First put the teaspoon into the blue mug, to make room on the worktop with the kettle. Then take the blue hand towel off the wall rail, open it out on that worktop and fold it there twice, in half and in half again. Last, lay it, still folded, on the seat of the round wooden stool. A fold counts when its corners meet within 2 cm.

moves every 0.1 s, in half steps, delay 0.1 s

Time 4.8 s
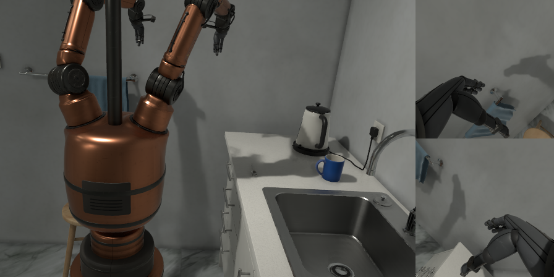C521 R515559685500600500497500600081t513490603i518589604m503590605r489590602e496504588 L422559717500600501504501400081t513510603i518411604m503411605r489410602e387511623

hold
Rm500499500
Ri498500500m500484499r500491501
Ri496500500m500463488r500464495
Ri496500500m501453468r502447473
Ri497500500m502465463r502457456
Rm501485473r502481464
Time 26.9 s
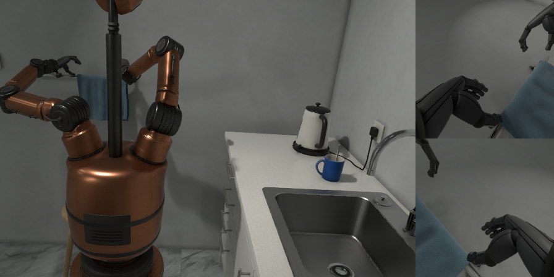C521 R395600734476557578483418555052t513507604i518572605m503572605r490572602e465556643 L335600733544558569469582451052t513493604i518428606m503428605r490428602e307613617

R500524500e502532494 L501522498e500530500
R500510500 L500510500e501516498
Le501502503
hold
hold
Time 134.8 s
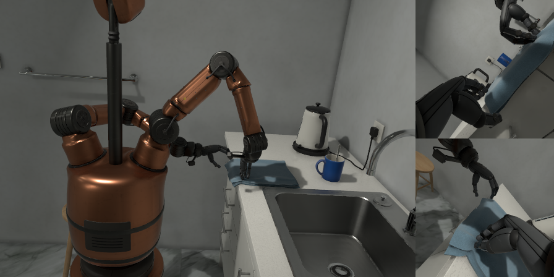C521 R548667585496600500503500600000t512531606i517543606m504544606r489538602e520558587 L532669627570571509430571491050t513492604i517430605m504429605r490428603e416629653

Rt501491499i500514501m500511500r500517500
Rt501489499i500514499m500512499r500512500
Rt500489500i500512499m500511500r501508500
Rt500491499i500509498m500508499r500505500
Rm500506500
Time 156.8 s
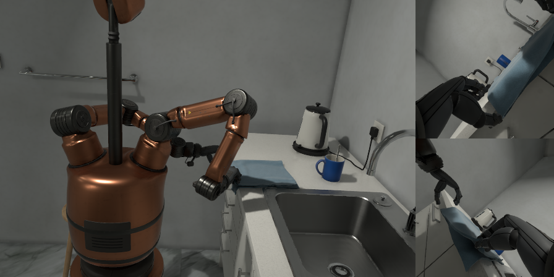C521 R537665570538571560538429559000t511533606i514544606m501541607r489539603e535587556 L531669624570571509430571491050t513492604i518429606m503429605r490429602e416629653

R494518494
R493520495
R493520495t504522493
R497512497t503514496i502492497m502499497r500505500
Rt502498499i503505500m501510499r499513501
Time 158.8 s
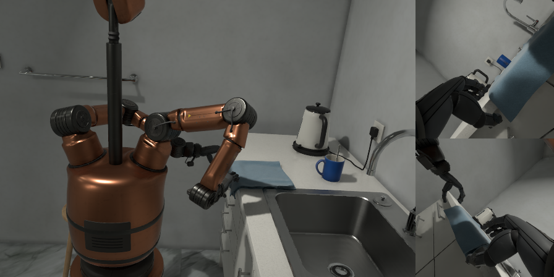C521 R533667562538571559538429559059t513504605i518575605m503575605r490576602e535592550 L531669624570571509430571491050t513492604i518429606m503429605r490429602e416629653

hold
hold
hold
hold
hold
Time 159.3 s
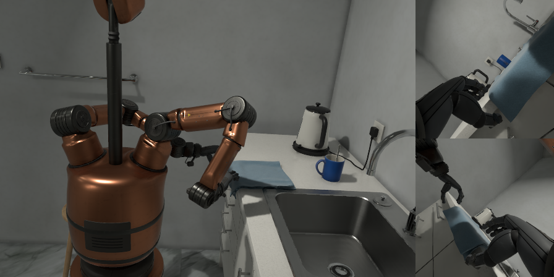C521 R532666562538571560538429559060t513503604i518575605m503576605r490576602e534590549 L531669624570571509430571491050t513492604i518429606m503429605r490429602e416629653

hold
hold
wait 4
R515474512486492504500t500494500i500507500m500506500r500506500
R533452526474482508500t500492500i500508500m500508500r500508500
R544450539470478508500
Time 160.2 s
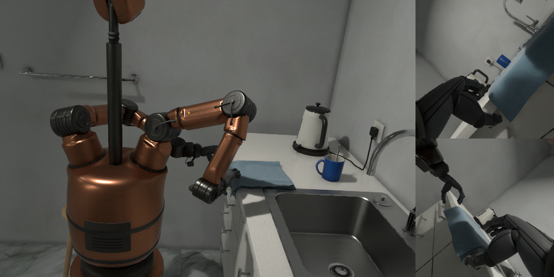C521 R536661564532577555536436568070t513498605i518581605m503581605r490581602e533580558 L531669624570571509430571491050t513492604i518429606m503429605r490429602e416629653

R549460542470480508500
R556470545469480510500
R559476550471480511500
R562480553471480509500
R565484557470480508500
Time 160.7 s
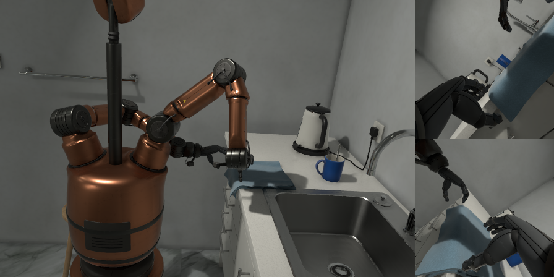C521 R549654576517591537526459588076t513495604i518583605m503583605r490584602e525563575 L531669624570571509430571491050t513492604i518429606m503429605r490429602e416629653

R569488558470482508500
R570490561474482508500
R570496561476484507500
R572502559479486505500
R574506562482488504500
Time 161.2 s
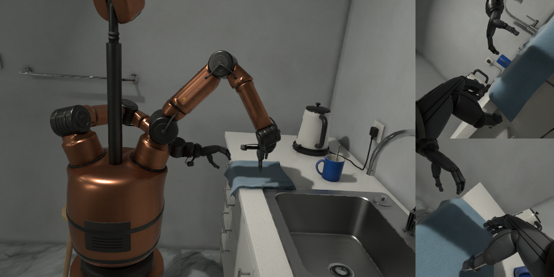C521 R567653591505599515512485598076t513495604i518583605m503584605r490584602e519557585 L531669624570571509430571491050t513492604i518429606m503429605r490429602e416629653

R576510563483490505500
R576512563486490504500
R571512557487490502500
R543508534491494501500
R513502511
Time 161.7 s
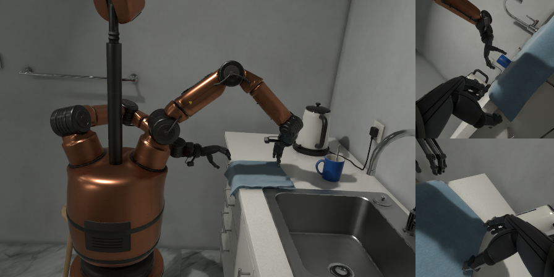C521 R587656608500600500502500600076t513495604i518583605m503584605r490584602e528567595 L531669625570571509430570491050t513492604i518429606m503429605r490429602e416629653

R500498500
hold
R500504500
R506520494500494500500
R513536488500486500500
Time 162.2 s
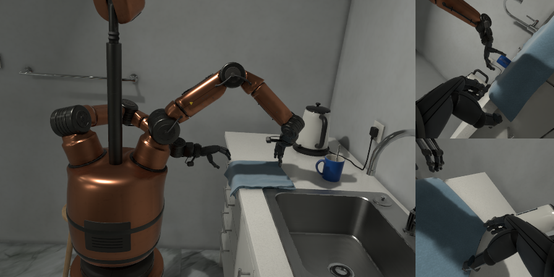C521 R588658607500600500501500600076t513495604i518583605m503584605r490584602e530569595 L531669624570571509430571491050t513492604i518429606m503429605r490429602e416629653

R514540490500486500500
R509534493500490500500
R504528495
R503524497500498500500
R513514500500502500500
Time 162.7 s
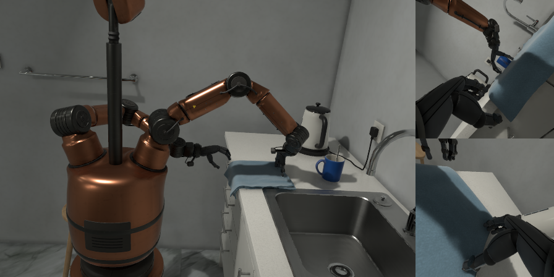C521 R590666606500600500493500600076t513495604i518583605m503584605r490584602e535576595 L531669624570571509430571491050t513492604i518429606m503429605r490429602e416629653

R524504504500504500500
R528502505500506500500
R530502506500506500500
R530502504500506500500i499500500
R528502504500506500500i499501501
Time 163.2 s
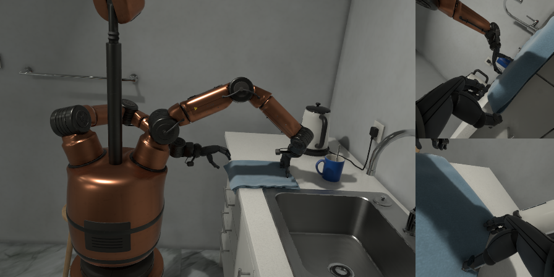C521 R597667607500600500497500600076t513495604i518583605m504584605r490584602e538583595 L531669624570571509430571491050t513492604i518429606m503429605r490429602e416629653

R516502502t499501500
hold
R500502500498502499500m499500501
R500502500i499499500
Rt499500500i500499499
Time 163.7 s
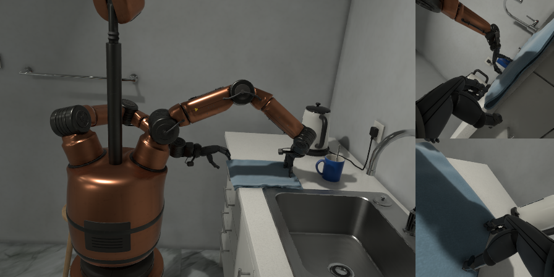C521 R599667607500600500499500600076t513495604i517584606m503584605r490584602e539584595 L531669624570571509430571491050t513492604i518429606m503429605r490429602e416629653

Rt499500500
Ri500500499m500499500
R501498498t500508501i500493500m500494500r500492500
R500484489t500513500i500486500m500489499r500487500
R496468475500502500500i500486501m500489500r500488500
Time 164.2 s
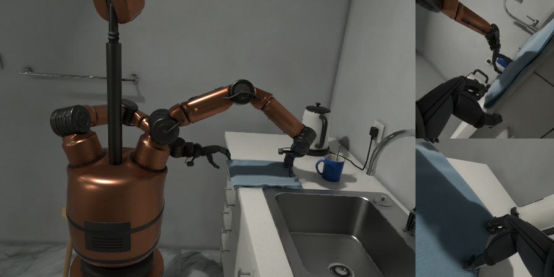C521 R599666607500600500499500600069t513498605i517580605m503581606r490580602e539584595 L531669624570571509430571491050t513492604i518429606m503429605r490429602e416629653

R491464459t500509499i500494500r500495500e489474477
R487468447500502500500t500504500i500497500m500495500r500496500
R486470436500502500500t500508500i500495500r500494500
R485474429500502500500t501521497i500487499m500493499r500493500
R482476424500504500500t500507500i500496500m500498500r499500500
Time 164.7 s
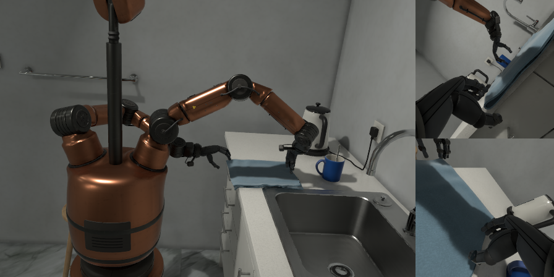C521 R596657591500600500501500600037t513517604i517564605m503569605r490566602e536577589 L531669624570571509430570491050t513492604i518429606m503429605r490429602e416629653

R483478428t500493500i500504500
R489486458r500503500
R498496489m500501500
hold
hold
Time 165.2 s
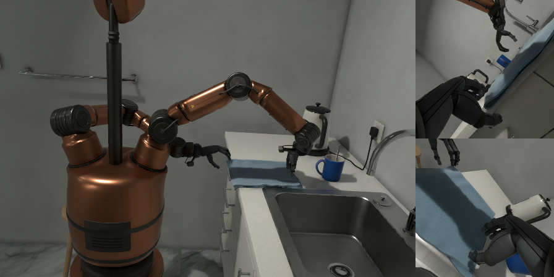C521 R594654582500600500503500600045t513511604i517568605m503568605r490569602e535576585 L531669624570571509430570491050t513492604i518429606m503429605r490429602e416629653

R460496488512510496500t500498500i500503500m500502500r500502500
R419492478522520491500
R402488476527524490500t500498500m500502500r500502500
R406490478526524492500
R408496478526524492500
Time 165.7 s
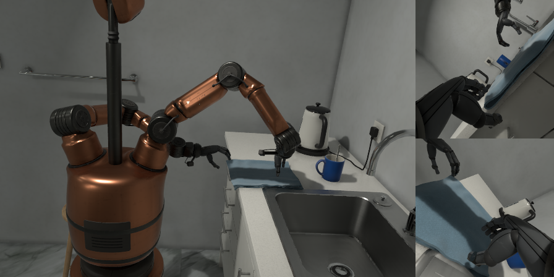C521 R578653578507598516517483597049t513508604i517571605m503570605r490571602e528566582 L531669624570571509430571491050t513492604i518429606m503429605r490429602e416629653

R407500480527524490500
R408504485529524491500
R409510487528522493500
R412516490526522492500
R415520494526522492500
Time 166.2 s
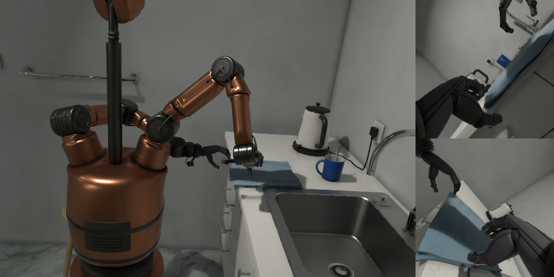C521 R551654574524589538536455582050t512508604i517571605m503571605r490571602e524562574 L531669624570571509430570491050t513492604i518429606m503429605r490429602e416629653

R417524494526522492500
R424528494524520492500e527554440
R434534496522518493500
R446536498519516494500
R468522500
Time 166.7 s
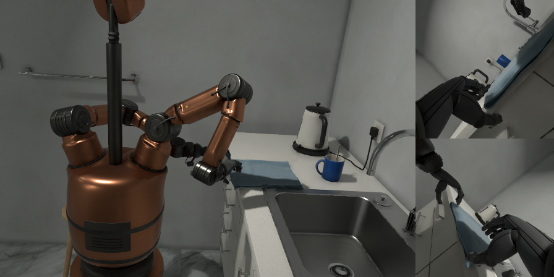C521 R534661573538578550546438564050t512508604i517571605m503571605r490571602e530574562 L531669624570571509430571491050t513492604i518429606m503429605r490429602e416629653

R490508499503502499500
hold
R500500500
R500502500
R504514501 L502502494
R509528503 L506506489
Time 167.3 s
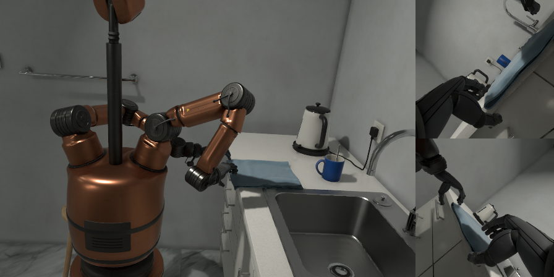C521 R531663573540576551546435561050t512508604i517571605m503571605r490571602e532581557 L531669624570571509430571491050t513492604i518429606m503429605r490429602e416629653

R512534502 L508506488
R510532501 L506506489
R504518499 L503502492
R500506500
R500500500
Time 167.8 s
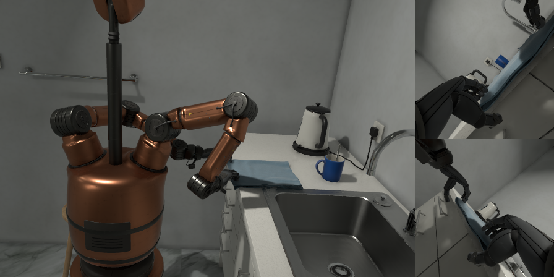C521 R534671573540576551546435561050t512508604i517571605m503571605r490571602e535588555 L532670622570571509430570491050t513492604i518429606m503429605r490429602e419630652

L500500500
Rt500494500i500505500m500506500r500506500 Lt500506500i500494500m500494500r500494500
R505500504t500491500i500509500m500509500r500509500 L506502500t500508500i500492500m500492500r500492500
R511502510 L511502500
R514504514 L515502501
R515504512 L515502501
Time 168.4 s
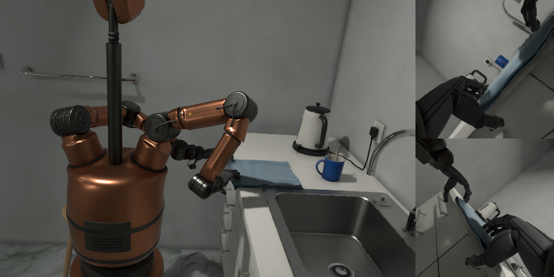C521 R535671574540577551546436561065t512501604i517578605m503578605r490579602e536588556 L534671622570571509430570491064t513499604i518422606m503422605r490422603e420631651

R516502510 L517502500
R518500509 L517500500
R519500507 L519500500
R521500505 L521500501e519496488
R524500504 L523500502e522490486
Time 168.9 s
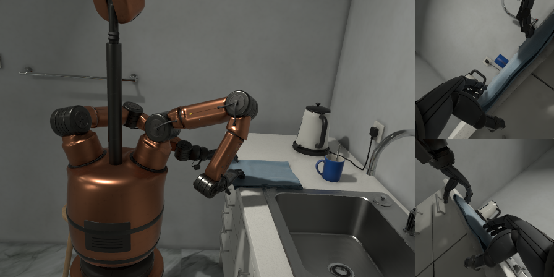C521 R540672577540577551546436561068t512499604i517579605m503579605r490580602e537586560 L539671622570571509430570491066t513500604i518422606m503421605r490422602e424631649

R522500503t500506500i500495500m500495500r500495500 L521500501t500494500i500504500m500505500r500504500e519490488
Le511494493
R501496498t500506500i500495500m500495500r500495500 L500496500t500494500i500504500m500505500r500504500
R496496494t500506500i500495500m500495500r500495500 L496496501t500495500i500504500m500505500r500504500
R496496494t500505500i500495500m500495500r500495500 L494496500t500495500i500504500m500505500r500504500
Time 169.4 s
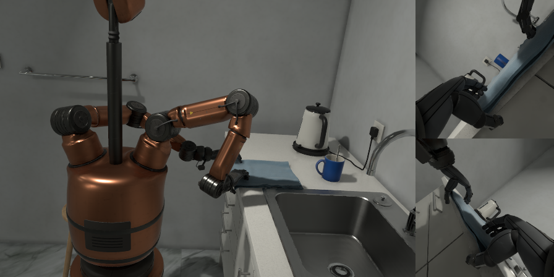C521 R544672577540576551546436561056t513505604i517574605m503574605r490574602e537586561 L542671622570571509430570491055t513494604i518426606m503427605r490426602e427629647

R497496497t500505500i500495500m500495500r500495500 Lt500495500i500504500m500505500r500504500
R497496497t500505500i500495500m500495500r500495500 L496498501t500495500i500504500m500505500r500505500
R497496497t500505500i500495500m500495500r500495500 L494498500t500496500i500504500m500505500r500505500
R497496497t500504500i500495500m500495500r500495500 L494496500t500496500i500504500m500505500r500505500
R495498496t500504500i500495500m500495500r500495500 L496496501t500496500i500505500m500505500r500505500
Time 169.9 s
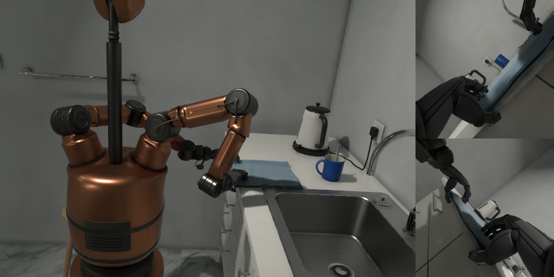C521 R543671576540576551546436561042t513512604i517567605m503567605r490567602e536585560 L541671622570571509430571491043t513488604i518431606m503434605r490432602e426628648

R495498496t500504500i500495500m500495500r500495500 L496498501t500496500i500505500m500505500r500505500
R497496497t500504500i500495500m500495500r500495500 L494498498t500496500i500506500m500505500r500505500
R497496497t500504500i500495500m500495500r500495500 L494498500t500496500i500506500m500505500r500506500
R497498497t500504500i500495500m500495500r500495500 L496498501t500496500i500506500m500505500r500506500
R497498497t500504500i500495500m500495500r500495500 L496498501t500496500i500507500m500506500r500506500
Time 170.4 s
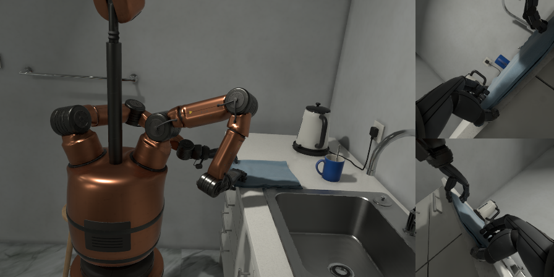C521 R542670576540576551546436561029t513518604i517559605m503560605r490559602e536585560 L540670622570571509430571491029t513482604i518440606m503441606r490441603e425627649

R495496496t500504500i500494500m500494500r500495500 L496498501t500496500i500507500m500506500r500506500
R495496496t500504500i500494500m500494500r500495500 L496498501t500496500i500507499m500506499r500506499
R497498497t500504500i500494499m500494499r500495500 L494498500t500496500i500508499m500506499r500506499
R498498495t500504500i500493499m500493499r500495500 Lt500496500i500508499m500506499r500506500
R498498495t500504500i500494500m500493499r500495500 L496500501t499496500m500505500r500505500
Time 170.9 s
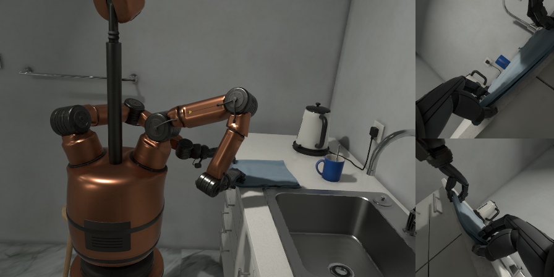C521 R541669575540576551546435561016t513524604i517552605m503554606r490552602e536584559 L538669622570571509430571491016t513476605i518448606m503448605r490449602e424627649

R498498495t500504500m500494499r500494500 L496500501t499495500i500507500m500505500r500505500
Rt500505500i500495500m500493499r500494500 L497500501t500495500i500506500m500505500r500506500
Rt500505500i500493500m500493499r500494499 Lt500495500i500507499m500505500r500505500
Rt500505500i500493499m500493499r500493499 Lt500495500i500509498m500505500r500506500
Rt500506500i500492498m500498499r500493499 Lt500494500m500506500r500505500
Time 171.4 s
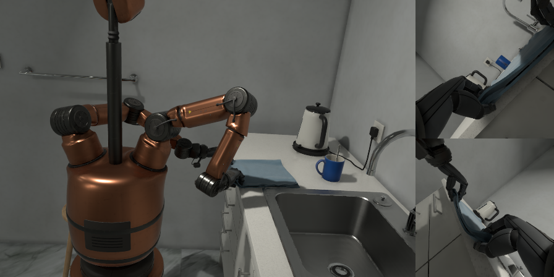C521 R541669574540576551546435561007t513529605i517547606m503549607r489546603e535584559 L538669622570571509430571491005t513471605i518454606m503454606r490456603e424626650

Rt500507499r500493499 Lt500492500m500506500
Rt500505499i500496499m500496498r501497499 Lt500493498i499505498m500502499
Rt500510497i499492498m500493498r501495498 Lt501484495i498510496m501505497
Rt501517494i499488496m501492497r501494497 Lt502477491i497514494m501508496
Rt501521491i498485494m501491496r501494497 Lt502474490i498514494
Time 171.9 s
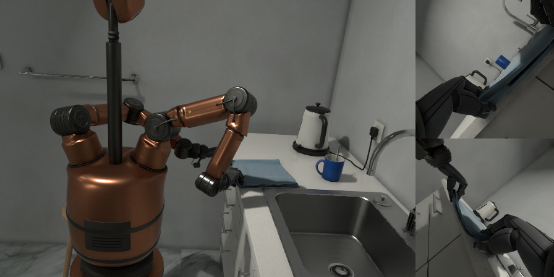C521 R541669574540576551546435561004t513530606i518546607m503548606r489543604e535584559 L538669622570571509430571491001t513472606i518458605m503458606r489461603e424626650

hold
Li496512495
Rt503520492 Li499513494
Lt503475491
hold
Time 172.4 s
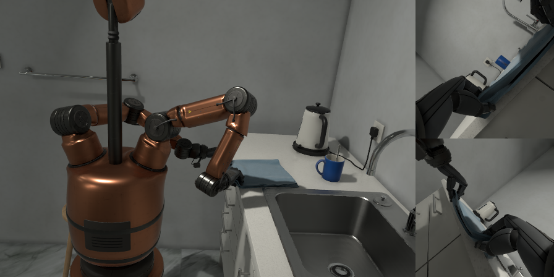C521 R541668574540576551546435561002t511531605i515545606m503546606r489542603e535584559 L538669622570571509430570491000t512471606i517458605m503459606r490461603e424626650

R501502498501502504500 L501498503
R501496498511506512500 L501492504
R500490500521510520500 L499486504
R500486500524512523500 L499482504499500502500
R498484499524512521500 L499482504
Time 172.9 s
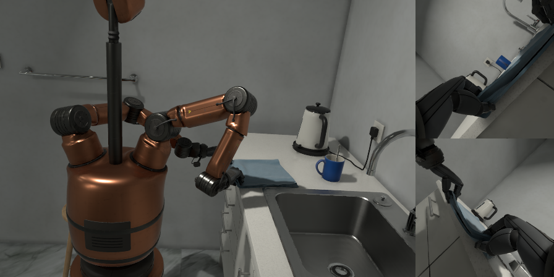C521 R541667574536575555553435554002t511531605i515545606m504546606r489540602e535584559 L537668622570571509430570491000t512470606i516457606m503459606r490461603e423625650

R498482499526512522500 L499480504501500503500
R500484500526510524500 L499482504
R500482500526510524500 L499482504499500502500
R497482501524512521500 L497484503
R497484501524512521500 L497482503499500502500
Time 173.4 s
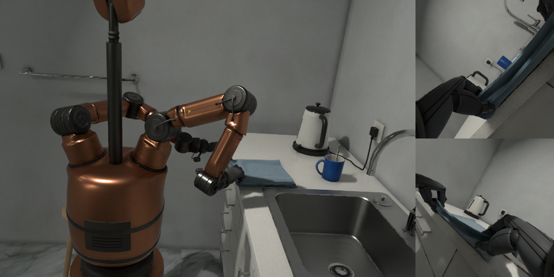C521 R540662575526566570574439530001t511531605i515545606m504545606r490538601e534582558 L537662623568573509428569491000t512470606i516457606m503459606r490461603e423618650

R500484500524512521500 L497482503
R500482500524512523500 L497482501501500503500
R497478501521510524500 L499478504501500504500
R497472503519508526500 L499472504498498506500
R497466503514506526500 L498464506498498506500
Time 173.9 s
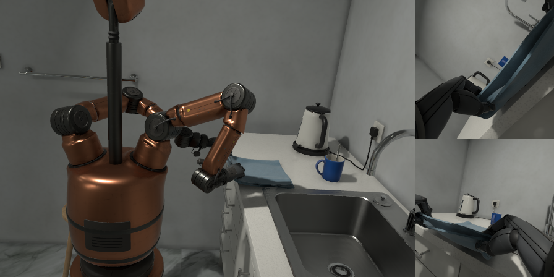C521 R540657576521556580587451511001t510531605i515545606m504546606r490538601e533580558 L536658624567574509426567491000t512470606i516457606m503459606r490461603e423613650

R496458505510506527500 L497456508499498508500
R498450506507504530500 L497448509498496512500e496430486
R497444508504500531500 L499440510498496512500
R495442507501500532500 L499436510500496513500
R496440505501500532500 L498438512499496515500
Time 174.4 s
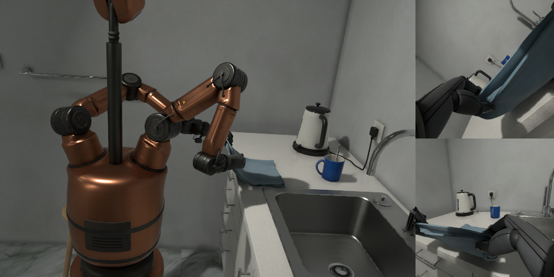C521 R539645578510553584597476504001t510531605i515545606m504546606r490538601e523563567 L536645626560580509421560488000t512470606i516457606m503459606r490461603e422596647

R499444504502500530500 L499442510497496514500
R499466502502500520500 L500460506
R498488499
hold
hold
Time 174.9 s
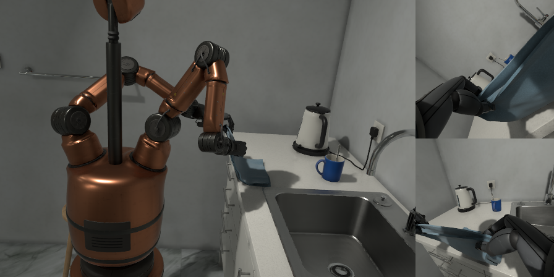C521 R537634579499553585600497504001t510531605i515545606m504546606r490538601e508550576 L535634627552585509417553485000t512470606i516457606m503459606r490461603e421580640

R501500498
hold
hold
hold
R521506501493498513500 L519508500499498502500
R542510502488496528500 L541516497e538520483
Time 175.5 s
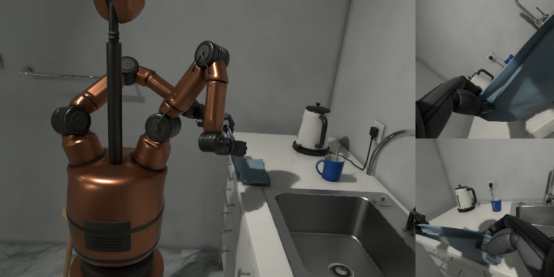C521 R538635579498553585600498504001t510531605i515545606m504546606r490538601e507549577 L536634627552585509416553485000t512470606i516457606m503459606r490461603e423580638

R552512503487498531500 L552522497501500503500e545526480
R552512503485498531500 L552522497e545524475
R550516503485498531500 L548522496499500502500e543526473
R548520502487498531500 L546526495
R548526502486496533500 L548530496
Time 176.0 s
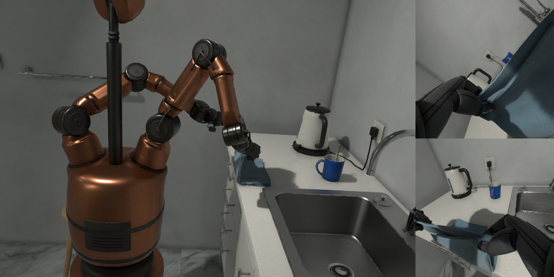C521 R550638580480560577597525505001t509531605i515544606m504546606r490538601e506548579 L548639627550586509415551485000t512470606i516457606m503459606r490461603e433586633

R549532505486496533500 L548532496501500498500
R547536504487496531500 L544536496501500496500
R544538503488494530500 L541538497
R539540503488494528500e554540510 L539536497501500496500
R535540504489494526500 L535536495501500496500
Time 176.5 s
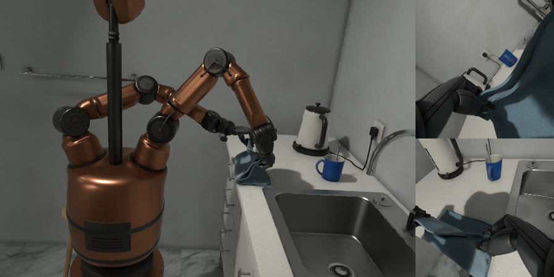C521 R562647580458560568584554504001t509531605i515544606m504546606r490538601e517556580 L561649626551585510416552485000t512470606i516457606m503459606r490461603e444597627

R531538502490494522500 L532536499499500496500
R525536500489492519500 L528534499499500496500
R523534502489492519500 L524532498501500496500
R518532502491494518500 L522530497501500496500
R510520501496496511500 L515518499501500496500
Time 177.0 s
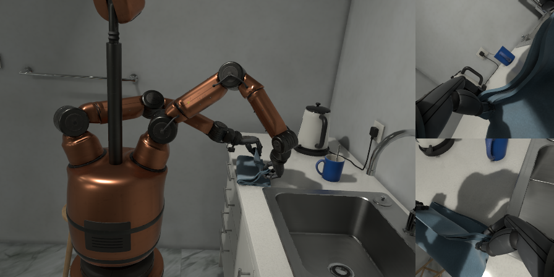C521 R570659581440555558569572503001t509531605i515544606m504546606r490538601e531570584 L570660626554584510418555485000t512470606i516457606m503459606r490461603e452613620

hold
hold
hold
hold
hold
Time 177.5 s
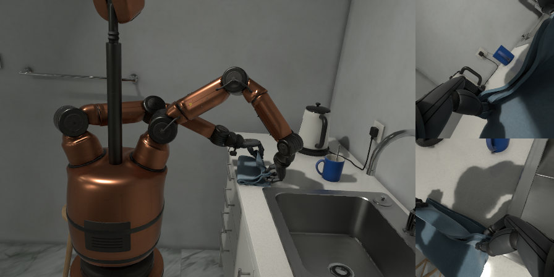C521 R571660581437554556567574503001t509531605i515544606m504546606r490538601e532571584 L571661626555583511418556486000t512470606i516457606m503459606r490461603e452614619

L498500499e498506506
Le497512509
Le496518511
Le496520511
L496490499499500502500
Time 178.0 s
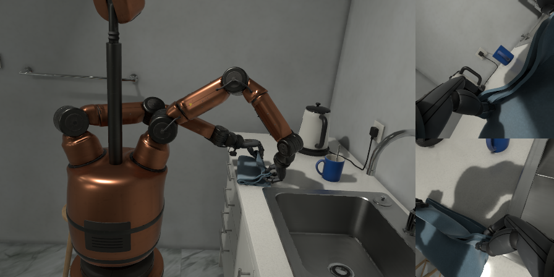C521 R571660581437554556567574503001t509531605i515544606m504546606r490538601e532571584 L571661626555583511418556486000t512470606i516457606m503459606r490461603e451618621

L485472499497500508500e491468514
L477458500498500512500e486442514
L468458500497500514500e484426509
R500498500 L465464498496500518500e485422501
L462470499497500520500e484430498
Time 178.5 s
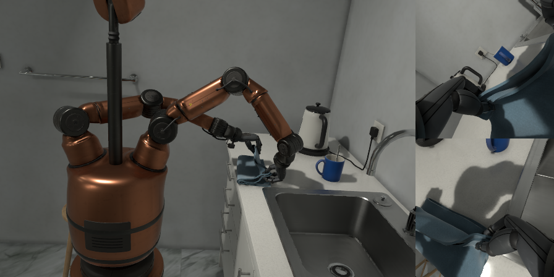C521 R571660581437554556567574503001t509531605i515544606m504546606r490538601e532571584 L567654625549587509414549485000t512470606i516457606m503459606r490461603e448607624

L465478498497500520500e485448499
L469494498497498520500e493474502
L479506499497498520500
L491514501496500518500
L501522503497500514500
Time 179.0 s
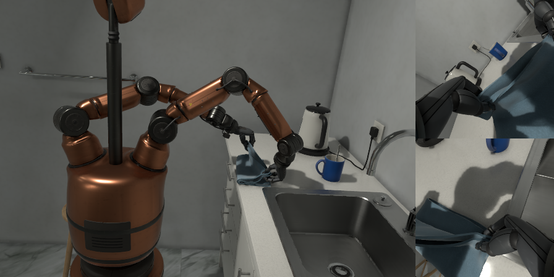C521 R571660581437554556567574503001t509531605i515544606m504546606r490538601e532571584 L558651625532595507407532483000t512470606i516457606m503459606r490461603e445596624

L513528505499500510500
L520530503498500506500
L525528502
L522522503
L509512503
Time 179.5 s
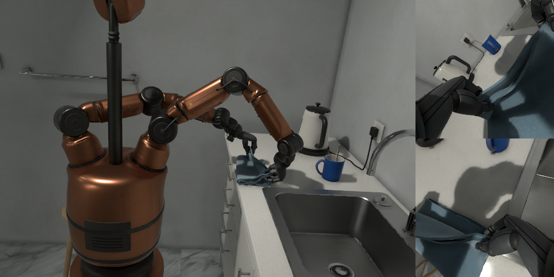C521 R571660581437554556567574503001t509531605i515544606m504546606r490538601e532571584 L561658626524597504405524482000t512470606i516457606m503459606r490461603e450607620

L502502501
hold
hold
hold
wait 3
R488478498505504487500 L492476499501500498500
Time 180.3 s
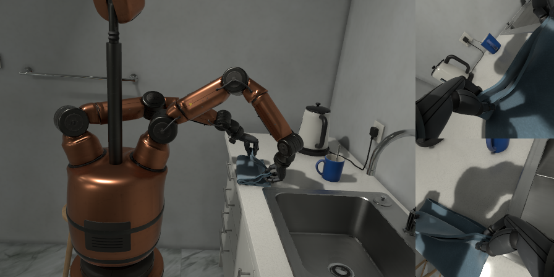C521 R571660581437554556567574503001t509531605i515544606m504546606r490538601e532571584 L563660626524597504405524482000t512470606i516457606m503459606r490461603e452610619

R475456498511510474500 L481452500502500494500
R465446496515512469500 L468442500501500490500
R463448498513510469500 L460446501501500490500
R463452498513508469500 L456452499501500490500
R459456496513506469500 L449460501502500488500
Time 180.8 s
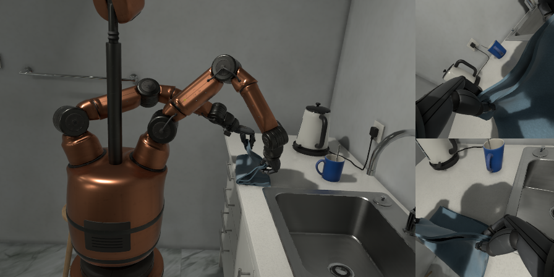C521 R564649581457560567583555504001t509531605i515544606m504546606r490538601e518556581 L556647626531595506407532483000t512470606i516457606m503459606r490461603e442591626

R455462495512506470500 L441470498502500488500
R456468497511506474500 L439482498500500489500
R460476499510504478500 L446494498500500489500
R466484499508502484500 L454504499501500492500
R479494499505500491500 L471514498
